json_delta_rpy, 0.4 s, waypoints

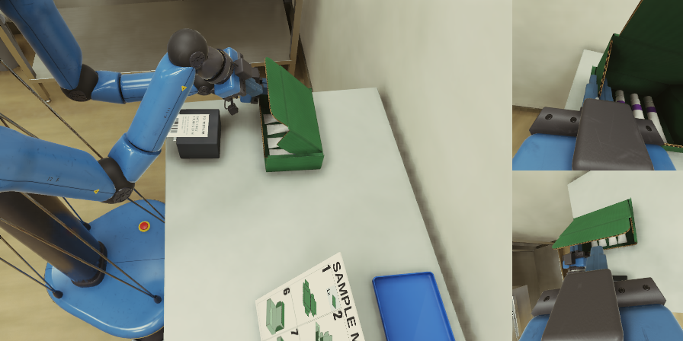R 539 75 1129, 58 22 -78, -1 -96 -28, 0. L 631 218 973, 98 0 -21, 0 -100 4, 6. Base. Camera 482 -560 1827, 5 51 -86, 100 -9 0

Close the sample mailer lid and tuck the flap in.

{"right": {"position": {"x": 44.4, "y": 46.2, "z": 10.0}, "rotation": {"roll": 6.5, "pitch": 10.7, "yaw": 3.8}}, "left": {"position": {"x": -0.4, "y": 0.3, "z": -1.7}, "rotation": {"roll": 0.0, "pitch": 0.3, "yaw": 0.0}, "grip": 0.00}, "base": {"forward": 0.3, "left": -0.1, "turn_left": 0.0}}
